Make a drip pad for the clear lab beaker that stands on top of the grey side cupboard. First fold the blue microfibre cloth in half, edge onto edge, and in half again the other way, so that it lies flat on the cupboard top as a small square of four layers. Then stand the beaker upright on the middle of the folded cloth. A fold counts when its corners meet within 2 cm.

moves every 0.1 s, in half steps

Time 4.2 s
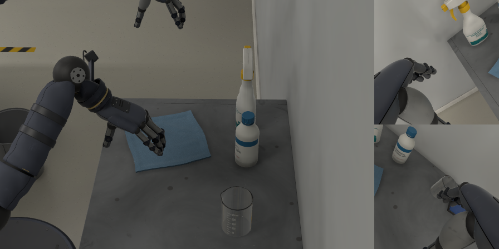C540 R465727500500600500600500495096t515488623i521606624m504606625r487607622l472604602e398721447 L475721615500600500400500505096t515512623i521394624m504394625r487393622l472396602e410714672

Rt500501500i500499500m500499500r500499500 Lt500499500i500501500m500501500r500501500l500501500
R500510510500492500500t500509501i500491501m500491500r500491500l500493504 L493512485500502500500t500491501i500509501m500509500r500509500l500507504
R500528529500482500500t500511501i500487501m500488500r500488500l500491505 L484532464500504500500t500489501i500513501m500512500r500512500l500508504
R500538539500476500500t500515501i500486501m500488500r500488500l501491504 L480544451500506500500t500485501i500514501m500512500r500512500
R500540541500472500500t500513500i500488500m500488500r500488500l501490504 L479546447500508500500t500487500i500512500m500512500r500512500l501507503
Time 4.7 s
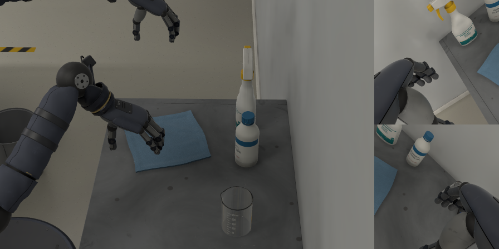C540 R465733506500600500600500509076t515501624i521591626m504594625r488594622l472595607e398723448 L472728606500600500400500509076t515499624i521409626m504406625r488406622l472404606e410717670

R500540541500472500500t500513500i500488500m500488500r500488500l500492503 L479546447500508500500t500487500i500512500m500512500r500512500l500508503
R500540539500474500500t500513500i500489500m500488500r500488500l500487502 L479548447500506500500t500487500i500511500m500512500r500512500l500515503
R500540539502474500500t500513500i500488500m500488500r500488500l500487501 L479546449500506500500t500487500i500512500m500512500r500512500l500516501
R500540541502472500500i500495500m500489500r500490500l500489500 L477546448500508500500i500505500m500511500r500511500l500512500
R500540541500472500500t500502500i500495500m500495500r500495500l500498499 L479546447500506500500t500498500i500505500m500505500r500505500l500503500
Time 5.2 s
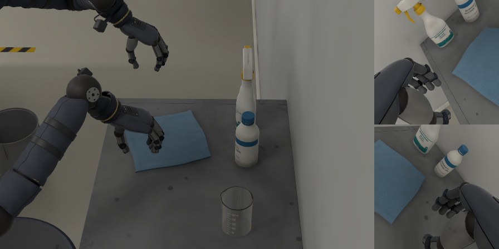C540 R465744517500600500594500535042t515519624i521576626m504576625r488576622l472577610e397729451 L466741592500600500401500516042t515481624i521424626m504424625r488424622l472423609e411725664

R500540541500474500500t500502500i500497500m500496500r500497500l500498500 L479546449500506500500t500498500i500503500m500504500r500504500l500502500
R500540541502474500500m500499500r500498500 L479546449500508500500m500501500
R500538539502474500500t500507499i500495499m500498499l500498500 L477546448500508500500t500493499i500505499m500502499
R500540541500474500500t500501500i500499500m500499500r500499500 L477546448498506500500t500499500i500501500m500501500
R500540541500474498500i500501500 L479546447498506500500i500499500
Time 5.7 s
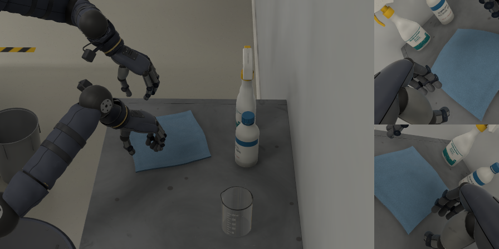C540 R465756529500600500582501558035t515522624i521571625m504573625r488574622l472576609e398734456 L460754577500600500402500522035t515478624i521429625m504427625r488426622l472424609e412733656

R500540541500472498500 L479546449500506500500e502522471
R500538539500472500500 L477546450500506500500
R500528529502482500500 L484534462500506500500
R501512512502492500500 L492516483
hold
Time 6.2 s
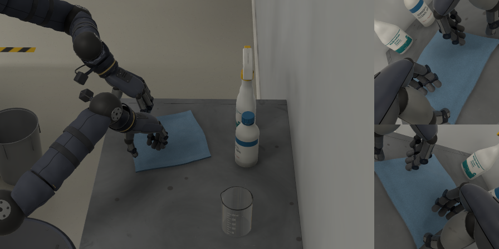C540 R466763536500600500570500571038t515521624i521573625m504573625r488574622l472576609e399737460 L456763568500600500403500526038t515479624i521427625m504427625r488427622l472424609e412738649

hold
R498504500 L500504500
R498528500501502496500 L498528502501500496500
R496552501501502494500 L496550503501500494500
R496546501501500496500 L498544502501500494500
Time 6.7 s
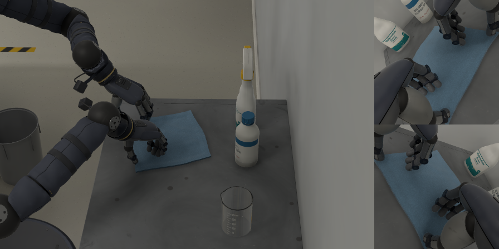C540 R465770536503600501571498571038t515521624i521573625m504573625r488574622l472576609e397739460 L456770568503600501404502526038t515479624i521427625m504427625r488427622l472424609e409740650

R500528500 L500528500
R500520500 L500520500500500500500
R500516500 L500516500
R500514500 L498514502
Lm500499500
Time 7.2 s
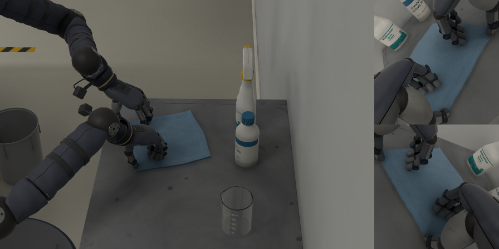C540 R465773536504600501571497571038t514521624i521573625m504573625r488574622l472576609e395741460 L456773568504600501404504526037t515479624i521426625m504427625r488427622l472424609e408742651

hold
Rm500501500
Rt501502500i500497500m500498500r500497500l500497500 L502512502t500499500i500503500m500502500r500502500l500503500
R502508500t501503500i500498500m500499500r500494500l500494500 L502508502t501497500i500502500m500501500r500505500l500506500
R502502500t501508499i500496499m500498499 L502502502t501492499i500504499m500502500r500505500
Rt501512498i500494499m500497499r500496500l500496500 Lt501489498i500506499m500503499r500504500
R500502500m500497499r500497500l500497500 Lt501490498i500506499r500503500l500502500
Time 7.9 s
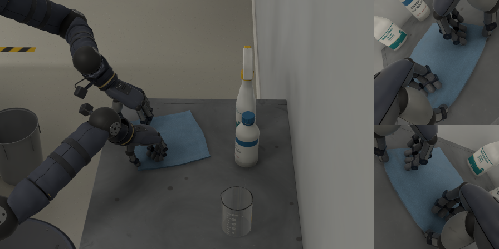C540 R465773536503600501571497571026t515529623i521569625m504570624r488568622l472570609e395741460 L456773568503600501404503526026t515471623i521431625m504429625r488432622l472430609e408742651

Rt501507499i500495500m500497500 Lt500493499i500505500m500503500l500502500
Rt501504499i500496499m500497500r500497500l500497500 Li500504499m500503500r500502500l500503500
Rt500503499i500496499m500497500r500497500l500497500 Lt500497500i500504500m500503500r500503500l500503500
Rt500503500i500496499m500497500r500497500l500497500 Lt500497499i500504499m500503499r500503500l500503500
Lt500497500i500504500m500503500r500503500l500503500
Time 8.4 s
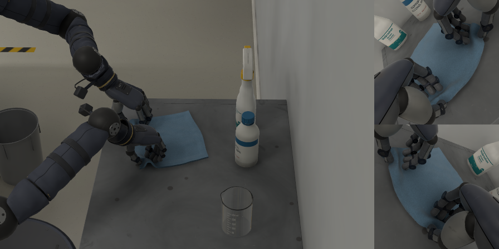C540 R465773536503600501571497571015t516535622i521564624m504566624r488563622l472566609e395741460 L456773568503600501404503526015t516465622i521435624m504433624r488436622l472434609e408742651

Rt500502500i500498500m500498500l500498500 Lt500497499m500503500r500503500
Rt500502500i500497500m500497500r500498500l500498500 Lt500498500l500502500
Rt500503500m500497500r500498500l500498500 Lt500497499i500504499m500503500r500502500l500502500
Ri500497500m500497500r500497500l500498500 Lt500498500r500502500l500502500
Rt500503500i500497500m500497500l500498500 Lt500498500l500502500
Rt500503499r500497500l500497500 Lt500498500i499503500m500502500r500502500
Rt500503499i500497499m500497499r500497500 Ll500502500
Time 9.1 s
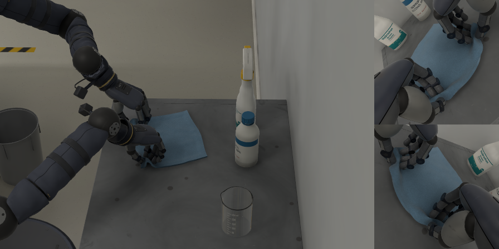C540 R465773536503600501571497571006t516540622i521560624m504562625r488559622l472561609e395741460 L456773569503600501404503526007t516460622i521439624m504437624r488440622l472438609e408742651

Rt500503499i499497499m500497499l501497500 Lt500498500i500503500m500502500r500502500
Lt500498500m500502500r500502500l500502500
Rm500498500 Li500503499
Rr500499500 Lt500497499i500503499m500503499r500502500l500502500
Ri500497499 Li500504499
R502496500 L502496500
R515474501498500502500 L515474503499500504500
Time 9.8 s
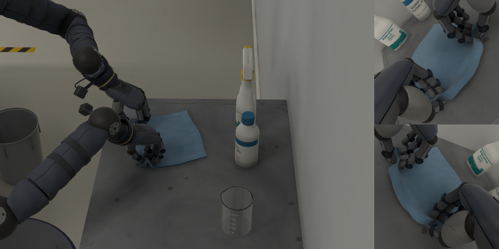C540 R465772536503600501571497571004t516540622i521559624m504560624r488557622l473559609e395741460 L456773568503600501404503526003t516459622i521442624m504440624r488443622l472441609e408742651

R527450504497500507500t500503500m500499500 L530448506497500507500m500501500l500501500
R535442509498500509500l500499500 L539442508498500509500t500497499e532464497
R537450509498500509500i500496500r500499500 L541448510498500509500r500501500
R541464510498500511500t500503499m500498500 L547462511498500509500m500501500
R547476511498500511500t500504498i500495499r500498500l500499500 L553478509498500511500
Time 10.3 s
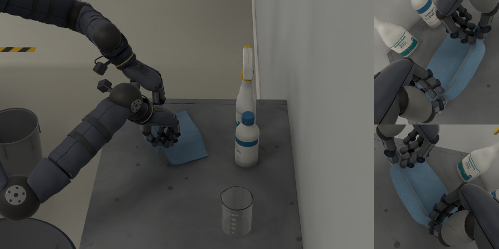C540 R476759538494600499571505571003t516540623i521558625m504559625r488556622l473558609e407733467 L468759571494600499404495526003t516459622i521442624m504441624r488444622l472442609e415734649

R549490510496500511500m500497499r500498500l500498500 L555490511496500511500
R547504509496502511500t500505498i500495498 L553502511496500511500t500496499m500501500
R540514508498500509500 L547514511498500509500
R534522507497500507500i500496499 L539522508497500507500
R527528504497500505500 L532528506497500505500i499504499m500501500l500501500
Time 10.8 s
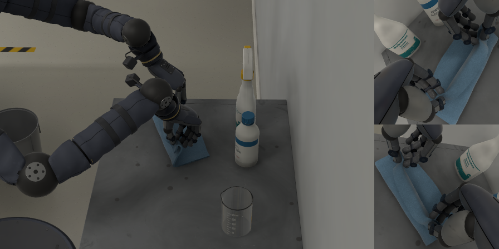C540 R487762541485599496570514570003t516540622i521558625m504557624r488554622l473556609e416728478 L481762573485599496405486527002t516459622i521442624m504441624r488444622l472442609e419731646

R526532505499500504500 L528532506499500506500r500501500
R526534505499500506500 L526534507499500506500
R524532505497500507500 L526530505497500505500t500495499m500502500
R513518503 L515520505
L505506503
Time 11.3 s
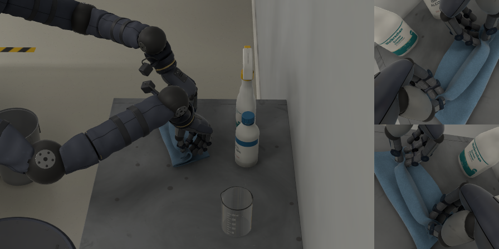C540 R492769542480598494569518570003t516540622i521557625m504557624r488554622l473556609e419727486 L486769575480598494405482527002t516459623i520442625m504442625r488445622l472443609e419732643

R498500498 Lt500495498i500505499m500502499r500501500l500501500
Lt500494498
hold
Lr500501500l500501500
Rt500504499m500499500l500501500 L500500500500500502500t500495499r499500500
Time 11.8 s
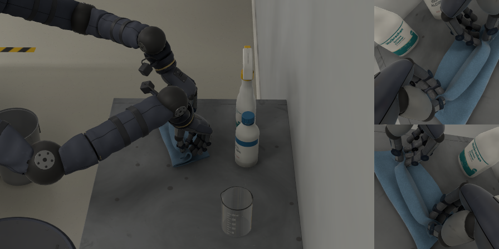C540 R492769542480598494569518570003t516540622i521557625m504557624r488554622l473556609e419727486 L486769575480598494405482527002t516459623i521442625m504443625r488447622l472444609e419732643

Rt500500501i500499500m500501501r500503500l500503500 Lt499500500i500501499m500499500r500497500l500497500
Rt499495502i500502501m500503501r500506500l500506500 Lt499506501i500498500m500498500r500493500l500494500
Rt499493502i500503501r500507500l500507500 Lt499508501i500497500m500497500r500493500l500493500
Rt499493501l500505500 Lt499508502m500498501r500495500l500495500
Rt500496500i500502500m500501500 Lt500504501
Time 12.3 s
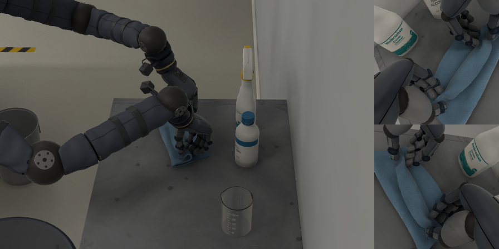C540 R492769542480598494569518570012t515533624i521560626m504560625r488561622l473563609e419727486 L486769575480598495405482527013t515467624i521439625m504439625r487439622l472437609e419732643

Rt500493500i500507500m500507500r500507500l500507500 Lt500508500i500493500m500493500r500493500l500493500
Lt500506500l500493500
hold
Lt500502500
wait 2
Rt500493500i500506500m500506500r500506500l500506500 Lt500506500i500494500m500494500r500494500l500494500
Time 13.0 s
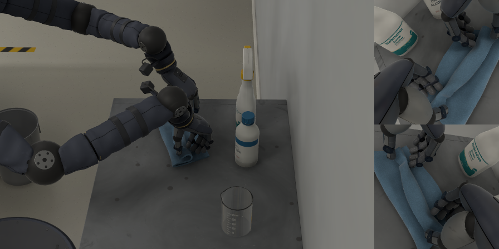C540 R492769542480598494569518570025t515527624i521567626m504567625r488567622l473570609e419727486 L486769575480598495405482527025t515473624i521433625m504433625r487433622l472430609e419732643

hold
hold
Rm500502500r500502500 Lr500498500
hold
hold
R500484500503500495500t500499500i500501500m500501500r500501500l500501500 L500486500500508498500t500502500i500498500m500498500r500498500l500498500
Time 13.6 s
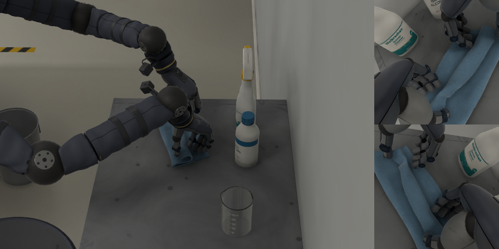C540 R492769542480598494569518570038t515520624i521573626m504573625r488573622l472575609e419727486 L486769575480598495405482527037t515479624i521427625m504427625r487427622l472425609e419732643

R498458498505500485500 L500462500497520495500
R497442496505500476500t500498500i500502500m500502500r500502500l500502500 L498446500496528491500t500504500i500497500m500497500r500497500l500497500
R496438493507500474500l500502500 L496448501496530491500
R507440476506506478500t500492500i500508500m500508500r500508500l500508500e489490457 L498460500496532491500r500498500l500498500
R524444450502518489500l500508500 L498476502494532491500
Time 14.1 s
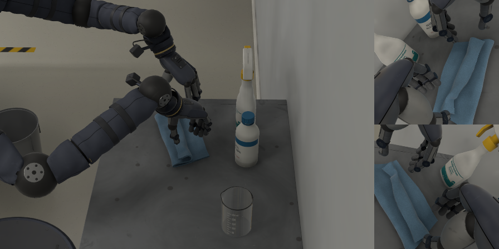C540 R493755539499600500572501569043t515518624i521576626m504576625r488577622l472579609e416727476 L486757575486599496414490550044t514483624i521424625m504424625r487423622l472421609e420728646

R537448431500524498500l500506500 L498492502494534491500
R541454422500526502500t500490500i500509500m500509500r500509500l501506500 L499502504494534491500e493498518
R542462418500528502500t500494500i500506500m500506500r500506500l500505500 L499504506494534489500
R543474411500528500500t501490500i500509500m500509500r500510500l501506499 L497506505496534489500
R544484409500526500500t501496500i500504500m500504500r500504500l500504499 L496508503496534491500
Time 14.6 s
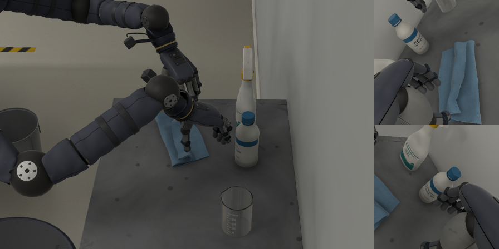C540 R504743518500600500587500549067t515506625i521588626m504588625r487589622l472590609e416719470 L486757576494600494435501576044t514483624i521424625m504424625r487423622l472421609e418728651

R546490407500526500500t500493500i500507500m500507500r500507500l500507497 L499506504494532491500
R548494408500528498500t500494500i500506500m500507500r500506500l499507497 L499506506494534491500
R546494409500528498500t500493500i500507500m500507500r500507500l500506497 L497508507496534491500
R546494409498526500500t500493500i500507500m500507500r500507500l500505498 L497508505496534491500
R546494409498526500500t500495500 L497506505494534491500
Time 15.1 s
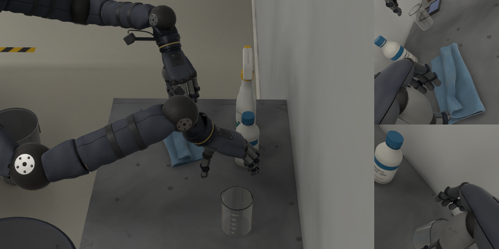C540 R517741491499600500597501525088t515495625i521599626m504598625r487599622l472599605e419712469 L486759577501600491463509593044t514483624i521424625m504424625r487423622l472421609e417729651

R535496431500520498500 L498504502494526493500
R516498468500510498500l500501500 L498502502497512496500
hold
hold
L500500500
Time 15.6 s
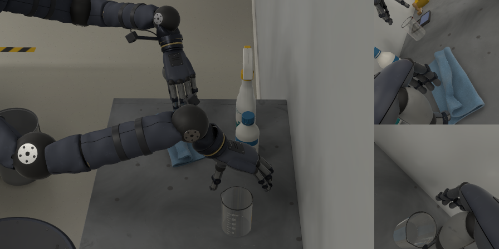C540 R522741482500600500599500515094t515493624i521601626m504601625r487602622l472600605e421708471 L485760577503599488475513596044t514483624i521424625m504424625r487423622l472421609e417730651

Lt501501500i500498501
Lt501507501i499491502m500509497r500506498l500501500
R500500500 Lt500517501i497481501m501525480r501522487l503516497
Lt500525499i495478499m502532460r502534467l506536482
Lt500523498i495480497m501521460r503530452l507539460
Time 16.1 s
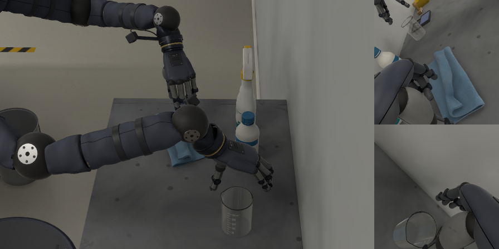C540 R522741482500600500599500516094t515493624i521601626m504601625r487602622l472599605e420708471 L486760577503599488475513596060t515502625i517402626m505453596r489452600l475448600e417730651

Lm501509473r502516462l505523456
Lm501500487l502506471
Lm501501493l499498489
Lr500500498l500500498
L500500498502500498500r500500498l500500498
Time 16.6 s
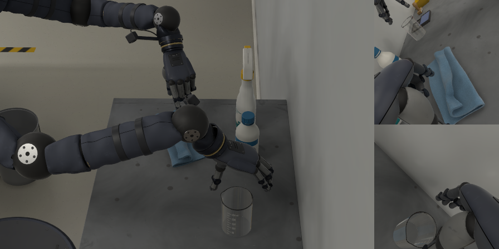C540 R522741482500600500599500516094t515493624i521601626m504601625r487602622l472599605e421708471 L486760577503599488475512596071t515512623i515396624m507456575r490461570l479461562e417730651

L495504478504502491500r500499496l500500497
L490508453509504484500r500500498l500500498
L488510441512506481500r500500498
L487508439512506479500r500500499
L488510441510506480500
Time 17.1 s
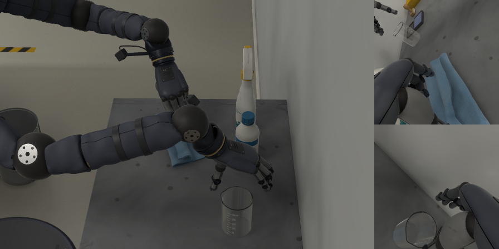C540 R522741482500600500599500516094t515493624i521601626m504601625r487602622l472599605e421708471 L484762564519598497481507598071t515512623i515396624m507457575r490460567l479461560e418731646

L488512443510506480500
L488512445510504478500
L489512449510504480500
L493516467508504488500
L501520485
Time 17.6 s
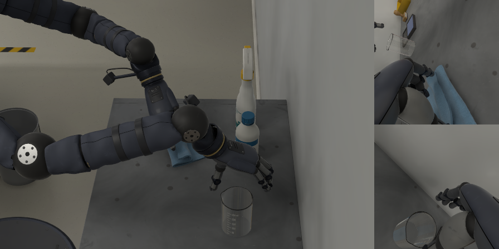C540 R522741482500600500599500516094t515493624i521601626m504601625r487602622l472599605e421708471 L482765553534594504485501599071t515512623i515396624m507457575r490460566l479461560e420733639

L504524497500500498500
L503526504
L500516502
L500506500
L500500500
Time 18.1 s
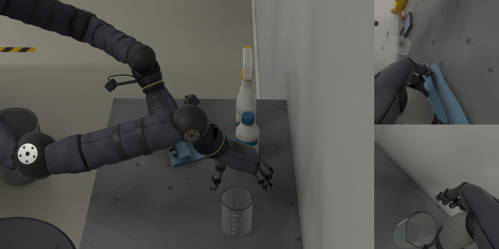C540 R522741482500600500599500516094t515493624i521601626m504601625r487602622l472599605e421708471 L483770552534594504485502599071t515512623i515396624m507457575r490460566l479461560e419735638

hold
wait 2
L502500502
L511498504
L522498506
L526496509
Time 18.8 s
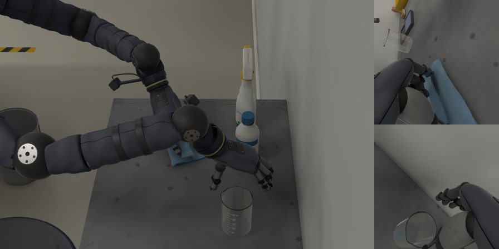C540 R522741482500600500599500516094t515493624i521601626m504601625r487602622l472599605e420708471 L486770553534594504485502599071t515512623i515396624m507457575r490460566l479461560e420735638

L527496513
L526494515
L526492515
L528490519
L529488521
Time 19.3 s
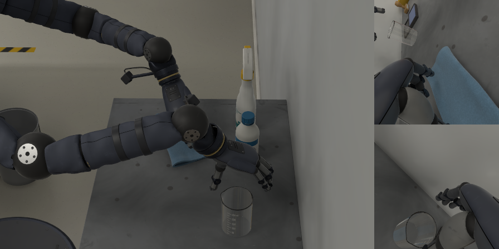C540 R522741482500600500599500516094t515493624i521601626m504601625r487602622l472599605e420708471 L494768558534594503485502599071t515512623i515396624m507457575r490460566l479461560e422732637

L521484520
L515478521e507480513
L511472522
L506470519
L502480512
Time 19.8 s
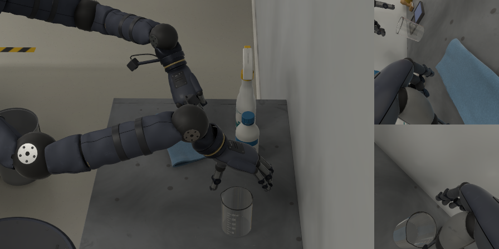C540 R522741482500600500599500516094t515493624i521601626m504601625r487602622l472599605e420708471 L497761563534594503485502599071t515512623i515396624m507457575r490460566l479461560e423727640

hold
hold
hold
hold
L498500500
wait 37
Li502498500m499500508r500500503
Li504498500m498491528r500502517l501502510
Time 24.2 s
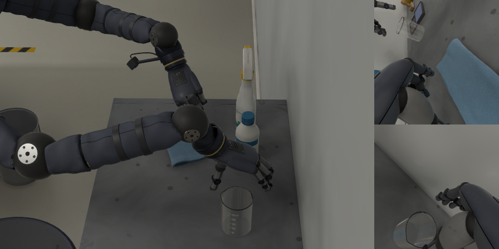C540 R522741482500600500599500516094t515493624i521601626m504601625r487602622l472599605e420708471 L497761564534594504485502599071t515512623i516395624m506457579r490461568l479461560e423727640

Li505499500m497464546r498483545l500495533
Li504500500m498440541r496448552l496466547
Lm499446522r496434537l491438533
Lm501473504r499448512l492443512
Lm501489500l497465495
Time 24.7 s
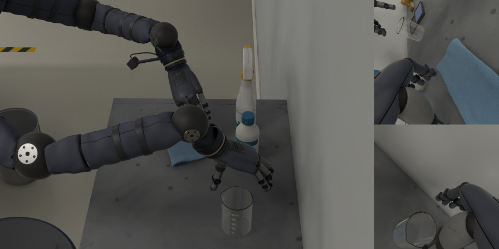C540 R522741482500600500599500516094t515493624i521601626m504601625r487602622l472599605e420708471 L497761564534594504485502599096t515512623i521399626m504398625r487398623l471404606e423727640

Lr501492498l500486495
L498500502498500502500t500490501i500502499m500506500r501503499l501515504
L492498510495498507500t500483502i500509500m500511500r500511500l500506503
L487498517494494511500m500511500r500512500l501507503
L484496520493494514500t500488500i501511500m500512500r500512500l501505501
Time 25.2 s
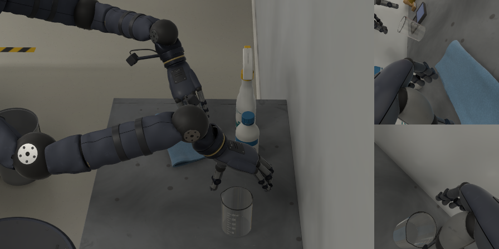C540 R522741482500600500599500516094t515493624i521601626m504601625r487602622l472599605e420708471 L495761566528596501482504598075t515497625i521407626m504406626r487406622l472406607e422727642

L482496520493494514500t500490500i501511500m500512500r500511500l501510502
L484498520493494514500t500490500i500511500m500512500r500512500l500509501
L484498522493494514500t500491500i500511500m500511500r500512500l500506500
L484498520493494514500t500497500i499500500m500501500r500506500
L484498520493494514500t500493499i500502499m500501499r500504500l500503500
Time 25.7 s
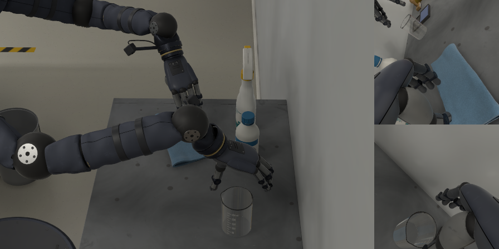C540 R522741482500600500599500516094t515493624i521601626m504601625r487602622l472599605e420708471 L490760571516599495476509597051t515485625i521420626m504420626r488421622l473419609e420729647

L484498520493494514500t500502500i500501500m500501500l500502500
L484496520493494514500t500498500i500505500m500504500
L484496522491494514500i500503500r500501500
L486498519492496512500t500495500m499500500
L492500512497498507500t500499500m500501500
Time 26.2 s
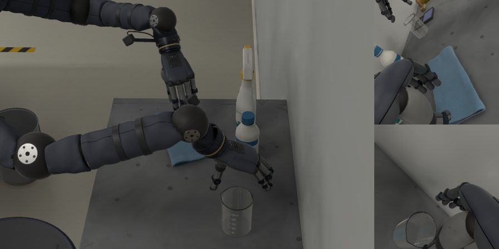C540 R522741482500600500599500516094t515493624i521601626m504601625r487602622l472599605e420708471 L485760577505599489470512595044t515482625i521424625m504422625r488422622l473420609e417730652

hold
L500500498m500501500
hold
hold
L498504500
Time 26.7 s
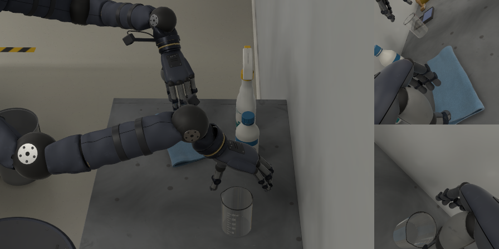C540 R522741482500600500599500516094t515493624i521601626m504601625r487602622l472599605e420708471 L485760576504599489470512595044t515483625i521423625m504423625r488422622l473420609e417730652

L498532500498498500500
L498558500
L498552498
L500530500
L500520500
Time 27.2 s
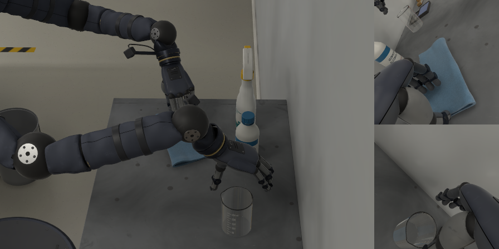C540 R522741482500600500599500516094t515493624i521601626m504601625r487602622l472599605e420708471 L485770576504599488469513594045t515483625i521423625m504423625r488423622l473420609e414734651

L500516500
hold
Lt500501500
Lt500498500i500503500m500503500r500503500l500503500
L500504500t500496500i500502500m500501500r500506500l500506500
Lt500491499i500504500m500502500l500506500
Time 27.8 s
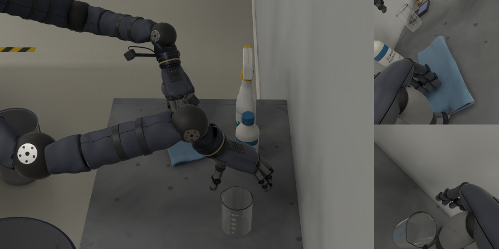C540 R522741482500600500599500516094t515493624i521601626m504601625r487602622l472599605e420708471 L485772576504599488469513594041t515481624i521425625m504425625r488425622l473423609e414735651

Lt501488498i500505499m500503499r500505500l500505500
Lt501489498i500506499m500504499r500503500l500503500
Lt501492498i500505499m500505499r500504500l500503500
Lt500495499i500504500l500503500
Li500503500m500503500r500503500l500503500
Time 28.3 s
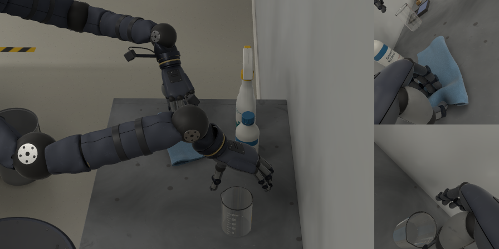C540 R522741482500600500599500516094t515493624i521601626m504601625r487602622l472599605e420708471 L485772576504599488469513594022t516467622i521432624m504430624r488432622l472430609e414735650

Lt500498500i500503500m500503500r500502500l500503500
Lt500497500i500503500m500503500r500503500l500503500
Lt500497500i500503500m500503500l500503500
Lt500497500i500503500r500503500
Lt500497500i500503500m500503500r500503500l500503500
Lt500497500i500503500m500503500
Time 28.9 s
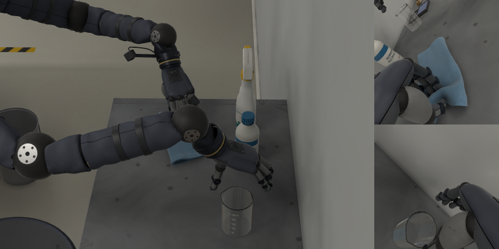C540 R522741482500600500599500516094t515493624i521601626m504601625r487602622l472599605e420708471 L485772576504599488469513594014t516464622i521436625m504434625r488436622l472434609e414735650

Lt500497499i500503499r500503500l500503500
Lt500496499i500504499m500503500r500503500l500503500
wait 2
Lt500496499m500502499r500501500l500501500
Li500503499r500501500
Ll500501500
Lm500502500r500501500
Li500503500
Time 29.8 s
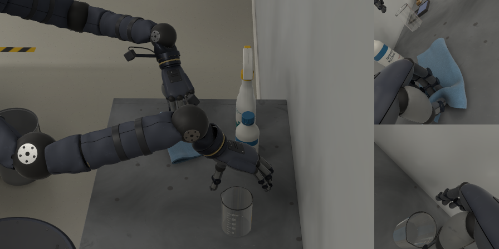C540 R522741482500600500599500516094t515493624i521601626m504601625r487602622l472599605e420708471 L485772576504599488469513594009t516462622i521439624m504438624r488441622l472439609e414735650

L500496498502500502500
L503472487509500502500t500496499i500504500
L508448472515500505500t500495499i500504499m500502500r500501500l500501500
L511438463520500506500
L512446461520500506500i500504499r500502500l500502500
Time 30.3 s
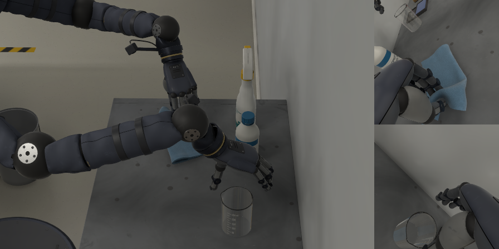C540 R522741482500600500599500516094t515493624i521601626m504601625r487602622l472599605e420708471 L486763572501600498469502595008t516462623i521440625m504439625r488442622l472440609e421728645

L511462457515500505500t500494498m500502499
L512476452513500503500
L514490452511500504500t500493498i500504499m500502499r500501500
L515500454511500504500
L512510459509500502500m500502500
